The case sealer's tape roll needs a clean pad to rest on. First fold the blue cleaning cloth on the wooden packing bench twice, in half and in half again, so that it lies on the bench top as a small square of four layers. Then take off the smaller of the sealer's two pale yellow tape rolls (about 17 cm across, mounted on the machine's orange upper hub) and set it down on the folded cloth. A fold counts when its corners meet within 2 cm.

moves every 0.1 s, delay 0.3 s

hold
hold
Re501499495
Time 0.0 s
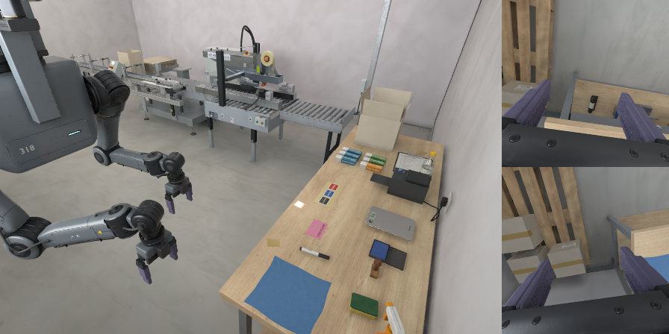C533 R433683390500600500554500584094e345649390 L426695481500600500554500584094e343648516

hold
Re502498491
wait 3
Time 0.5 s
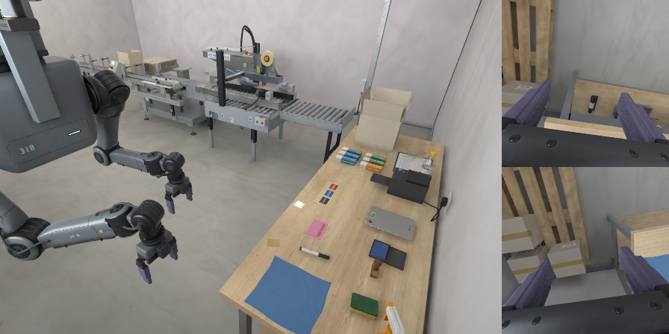C533 R433683390500600500554500584094e345649388 L426695481500600500554500584094e343648516

hold
B501505500
B504515500
B507526501
B509536501
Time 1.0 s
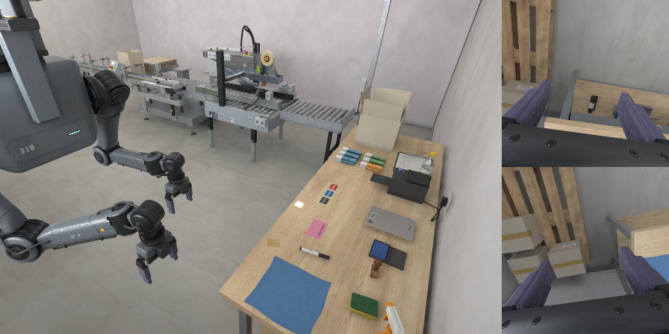C533 R433683390500600500554500584094e345648387 L426695481500600500554500584094e343648516

B511544501
B513551502
B514557502
B515561502
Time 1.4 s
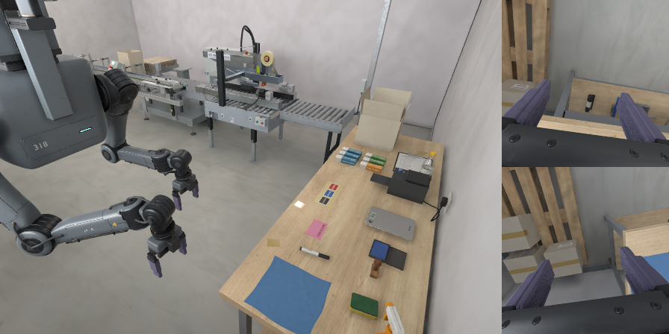C533 R440683397500600500554500584094e353648394 L433695488500600500554500584094e351648523

B516563502
B516563502
B516561502
B515558502
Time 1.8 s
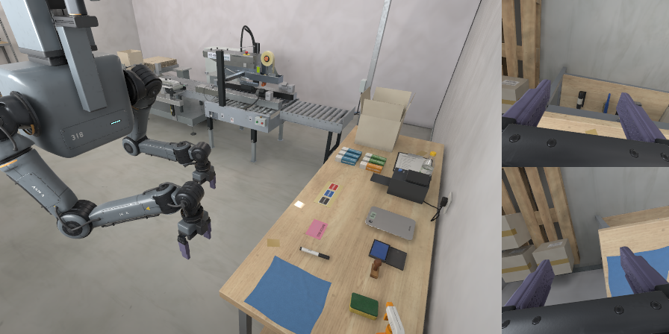C533 R456683413500600500554500584094e372648412 L449695504500600500554500584094e369648541

B513552501
B512545501
B510538501
B507529501
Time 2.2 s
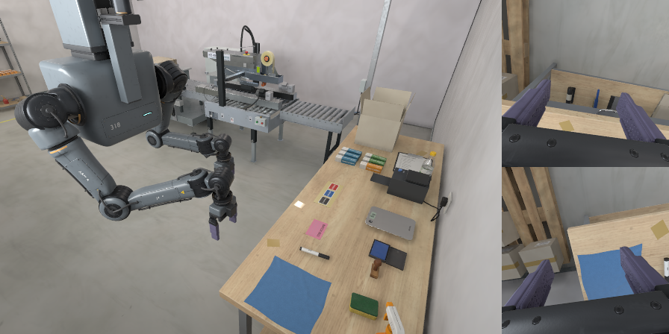C533 R480682435500600500553500585094e393648431 L473695527500600500553500585094e389648560

B504519501
B502508500
hold
hold
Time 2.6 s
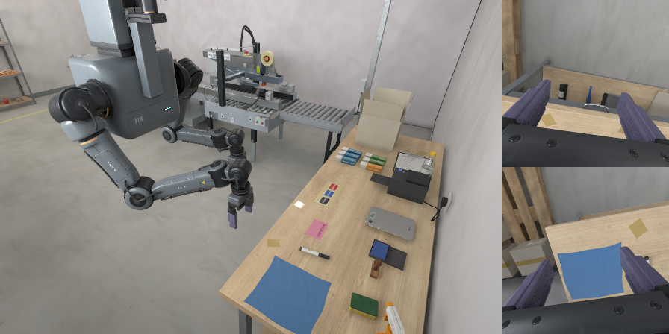C533 R494682448500600500553500585094e406648443 L486695540500600500553500585094e402648573

hold
hold
hold
hold
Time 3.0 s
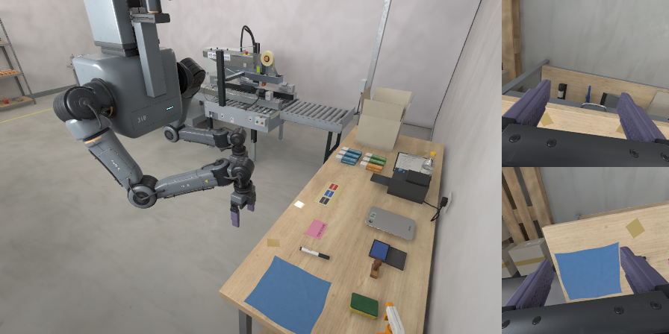C533 R495683449500600500553500585094e408648445 L487695541500600500553500585094e403648574

R501500500
R505499500498498498500
R512497499495495496500
R519495499493492494500
R525492499491490491500
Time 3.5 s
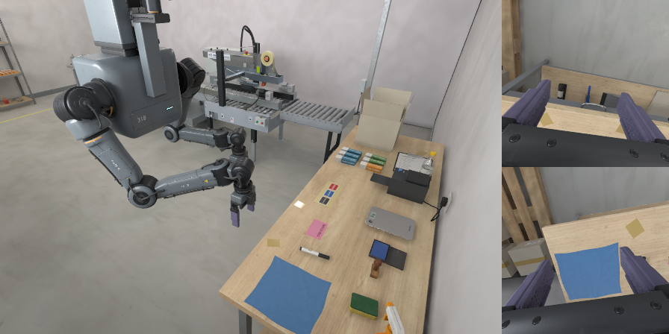C533 R495683450500600500553500585094e408648445 L487695541500600500553500585094e403648574

R531490501489487489500
R536488503486484487500
R541485506485481485500
R544483510484478484500
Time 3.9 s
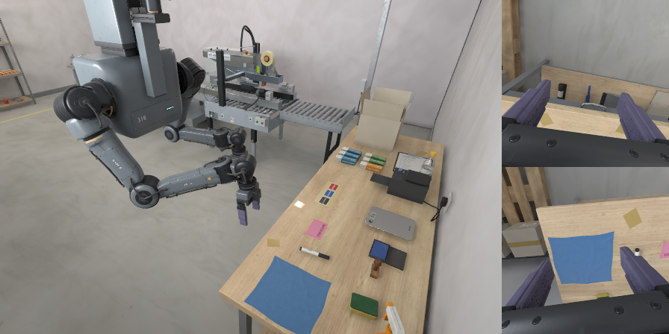C533 R503680449510599490543504590094e411647442 L487695541500600500553500585094e403648574

R545483516482475484500
R544484521481472484500e517483480
R542488524481469485500e517481478
R537493527481466487500e517479478
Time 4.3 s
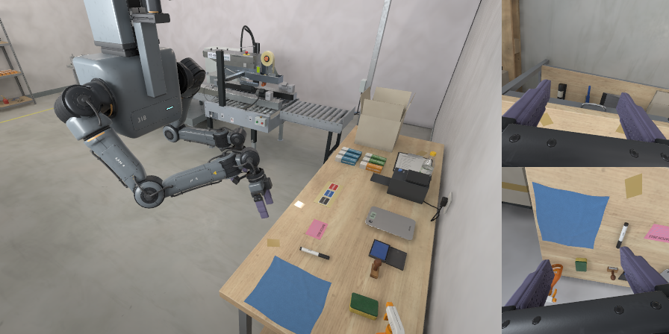C533 R521674452536590475518519596094e417642437 L487695541500600500553500585094e403648574

R530500529481464489500e516476478
R522509526481462492500e516474477
R515517516479461497500e516469474
R508521499476462501500e517465473
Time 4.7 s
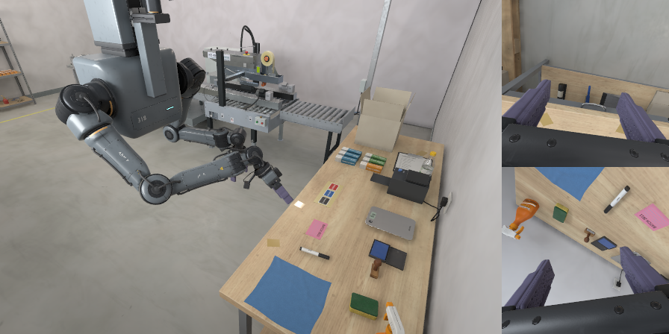C533 R539669463567571476482547587094e426633428 L487695541500600500553500585094e403648574

R505522480474464505500e515461474
R501525464477468509500e514459478
R496528457485475513500e513461484
R491529456493484516500e512468492
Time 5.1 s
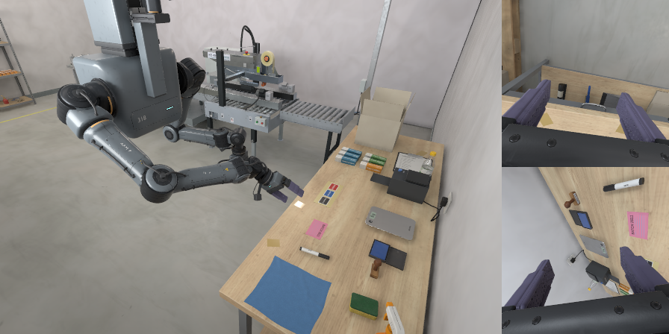C533 R546675470579561497446571545094e433620418 L487695541500600500553500585094e403648574

R487526457499491518500e511474498
R484519455503496519500e511476501
R482511451504501519500e508477501
R481501448503504519500e508478502
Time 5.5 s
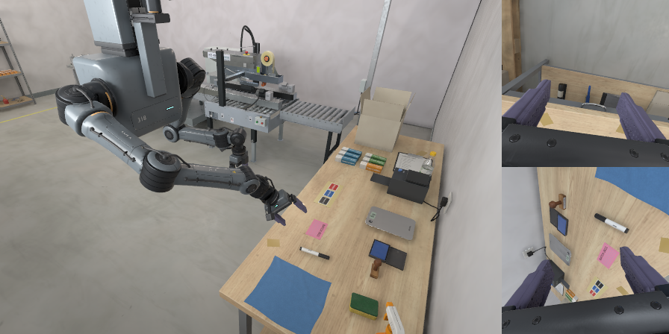C533 R545687452566575509425566502094e439604411 L487695541500600500553500585094e403648574

R482492448503506518500e508479503
R483483449504509517500e508479504
R484476451504511515500e507479503
R485470455504512513500e506482503
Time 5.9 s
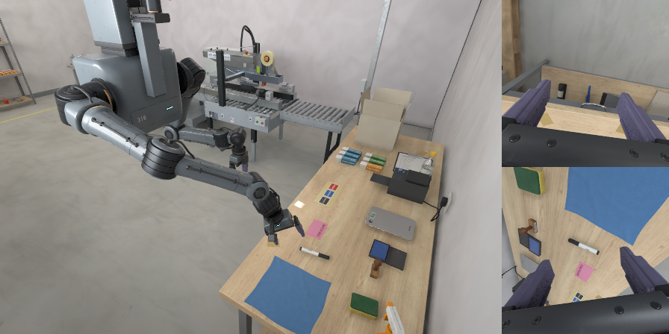C533 R538692430542590513409542504094e443593411 L487695541500600500553500585094e403648574

R487466461504513512500e505483505
R489464467503513510500
R491464472503512508500
R493466477503511506500
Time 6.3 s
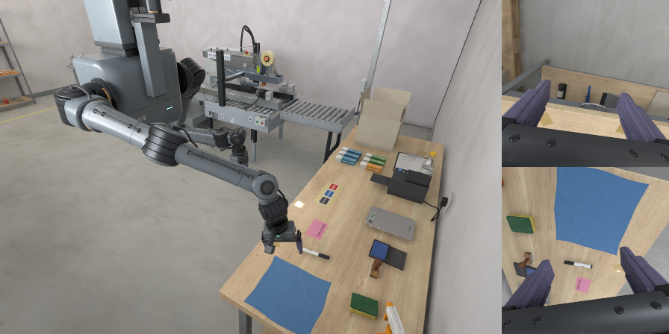C533 R531682408523596514404520521094e445584412 L487695541500600500553500585094e403648574

R494468482503510505500
R495471485503509504500
R497476488502508503500
R498481492502506502500
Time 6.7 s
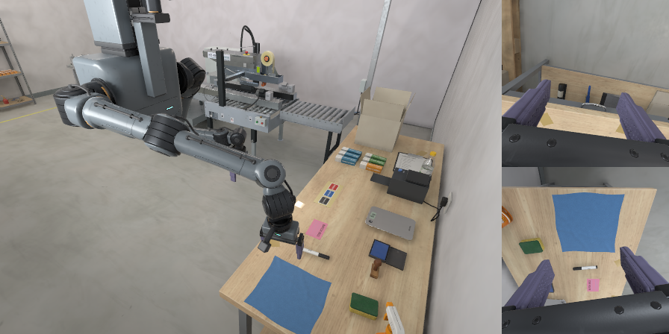C533 R527668396514598515408508538094e447578413 L487695541500600500553500585094e403648574

R498486495502504501500
R498493498
R500498500500501500500
R500500500
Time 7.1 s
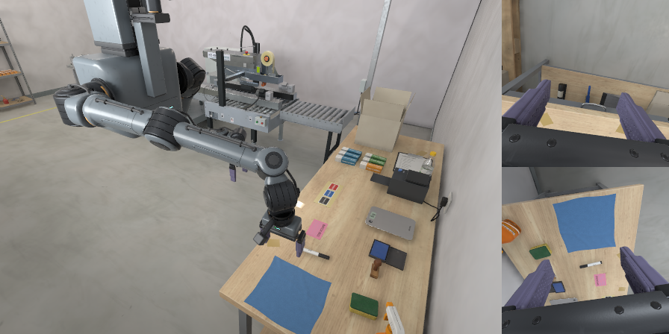C533 R526655390511598517414501551094e448574414 L487695541500600500553500585094e403648574

R500500500
hold
hold
L501501499
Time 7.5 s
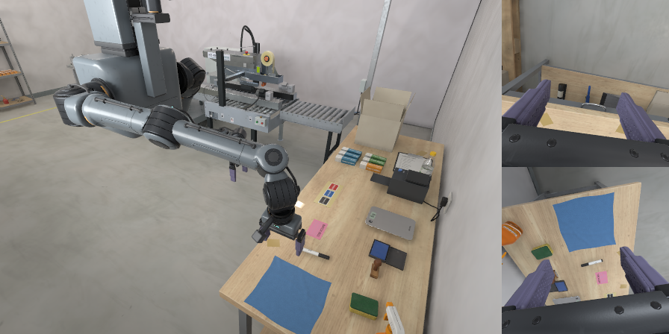C533 R525653389511598518415500553094e447573414 L487695541500600500553500585094e403648574

L503502495499502499500
L507503490499504498500
L510505485498506497500
L514507481498508496500
L516509475498510495500e515507495
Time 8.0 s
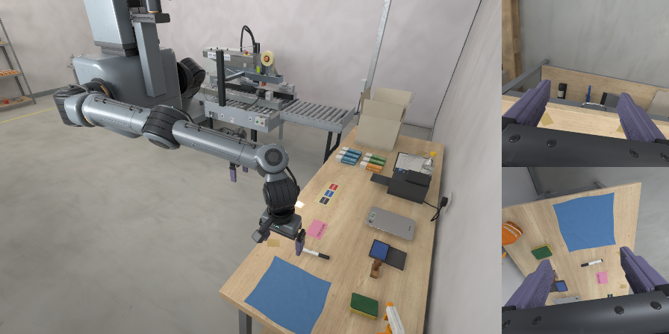C533 R525653389511598518415500553094e447573414 L487696541500600500553500585094e404648573

L521509469497512494500e518508494
L523509464497514492500
L525509459497515491500
L527508454497517490500
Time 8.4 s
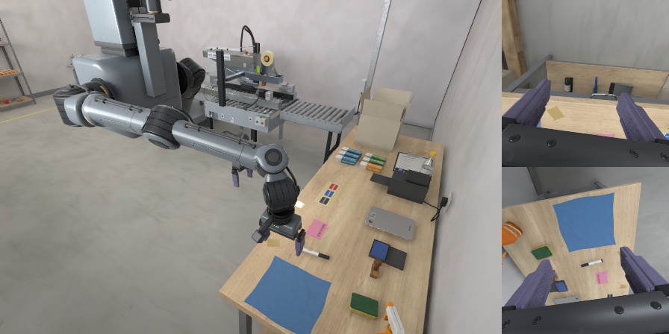C533 R525653389511598518415500553094e447573414 L493699531506600496563499577094e408651571

L529506449497520488500
L531505445498521486500e527507482
L532502441498523485500e530506479
L532499437499524483500e531504479
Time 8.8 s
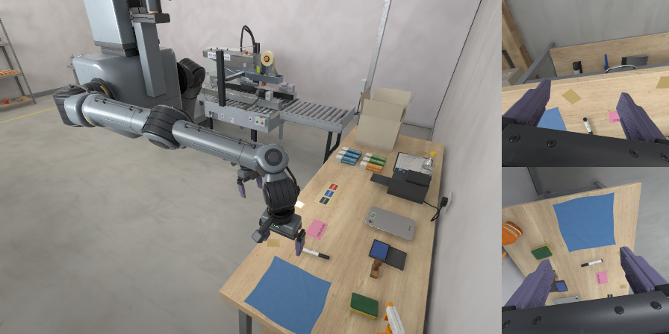C533 R525653389511598518415500553094e447573414 L503703516516598491577494563094e418654566

L532496435501525481500e534502479
L532493433502526479500e536499477
L532489433503527476500e537497478
L532486435505528474500e538494478
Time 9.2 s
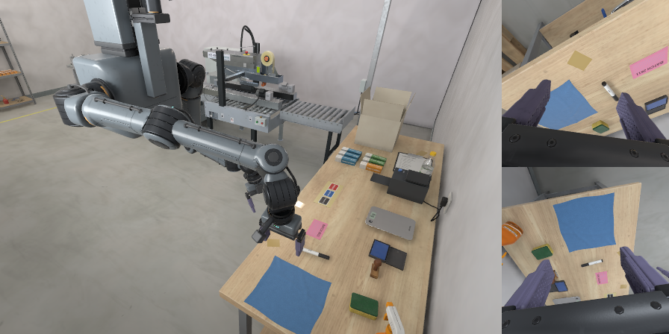C533 R525653389511598518415500553094e447573413 L519704488534592479591473530094e432657558

L532483437507528473500e540491477
L533479438508528471500e541488477
L533476442509527469500e541485477
L533473446511527467500e541481478
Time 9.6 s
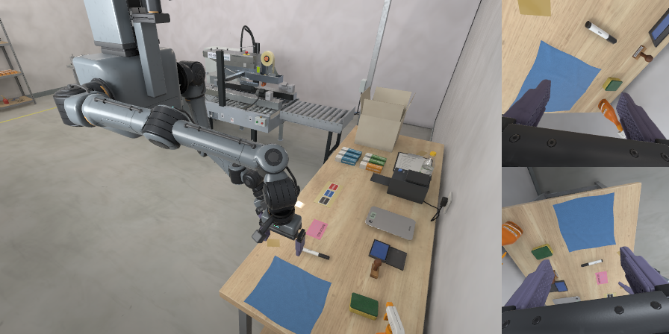C533 R525653389511598518415500553094e447573414 L534700459553578467581442491094e449656548

L531470449512527465500
L525468449513528466500
L514469449514530468500
L502474448515533470500e537468482
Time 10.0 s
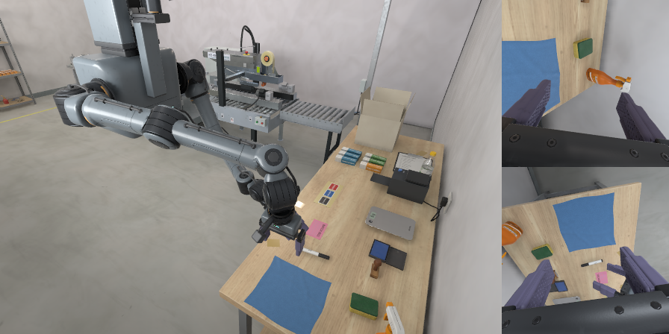C533 R525653389511598518415500553094e447573414 L549690433567556452535418454094e468649538

L488485452517536475500e536465483
L477497461521537480500e533463485
L471511476525536485500e529462486
L475523497528533488500e527461488
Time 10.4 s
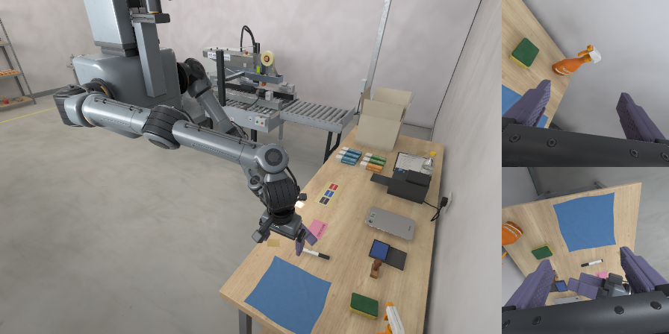C533 R525653389511598518415500553094e447573413 L556677411563536431469430436094e485636529

L485528518530530490500e525460491
L497527534531526492500e522460490
L506521542531523493500e516461488
L511513546529522493500e512463487
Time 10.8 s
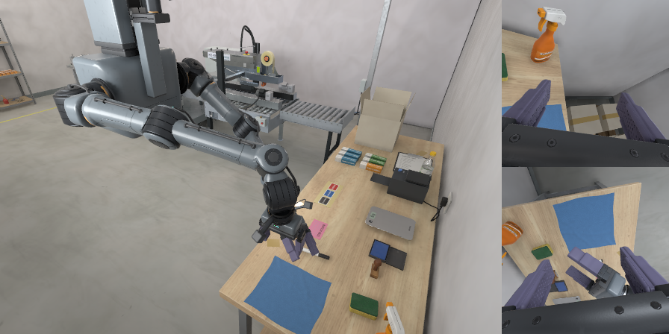C533 R525653389511598518415500553094e447573413 L546680400532551420422466447094e498620522

L512505544525522494500e508466486
L510497538521522496500e503469484
L507489531517522498500e500472483
L505483524514522499500e497474482
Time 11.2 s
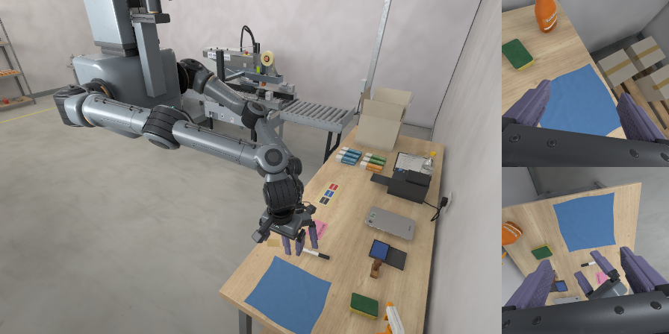C533 R525653389511598518415500553094e447573414 L548689417515580442404496471094e506603518

L504480519512521499500e495477481
L503476514509520500500e494480483
L504474512507517501500e494482485
L504472510506515500500e494484486
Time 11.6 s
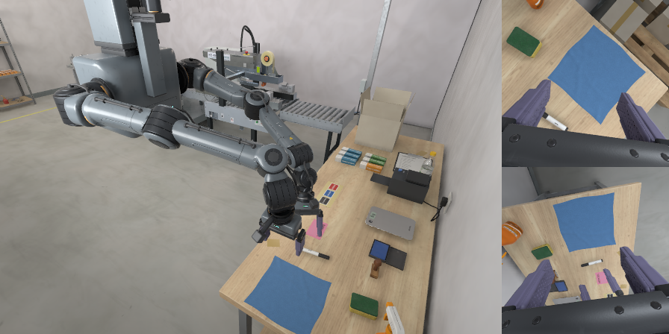C533 R525653389511598518415500553094e447573414 L552686430504591460400505500094e507591512

L504472508505514500500e493485488
L504473507505512500500e494485489
L504473506504509500500e494487491
L504475505503508500500e495489493
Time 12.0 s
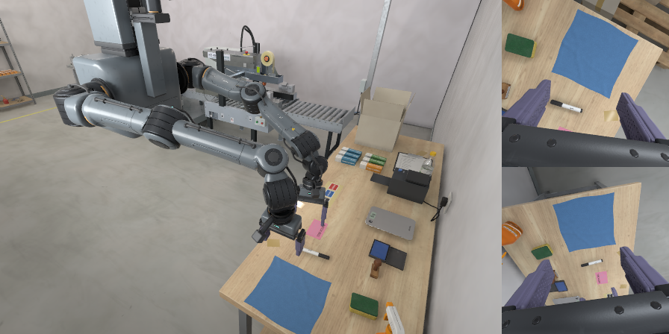C533 R525653389511598518415500553094e447573414 L554673436494596473405503531094e505582506

L503478503502507500500e496491494
L502481503502505500500e496493494
L502484502501504500500e497494496
L501489501500503500500e499496498
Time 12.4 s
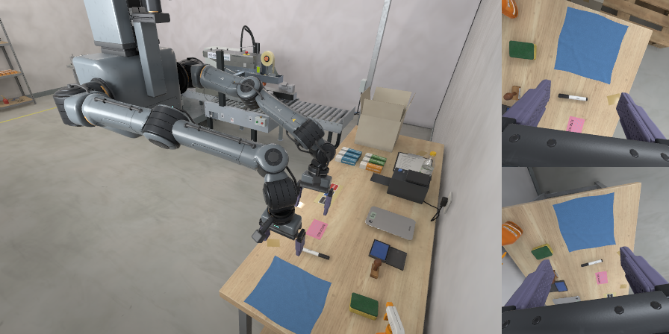C533 R525653389511598518415500553094e447573414 L556661439491597480411501546094e502576502

L500493501501502500500
hold
L500499500
hold
